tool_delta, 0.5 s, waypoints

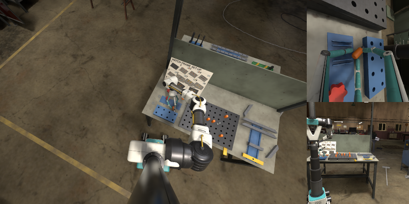R 206 1195 399, 11 76 -64, -79 -32 -52, 37, tips 0 -25 199, 21 12 199, -21 12 200. Base. Camera 2039, 0 93 36, 100 0 0

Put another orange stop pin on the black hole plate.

R500501503499500500485t500509500i493497500m508496500 B500500500
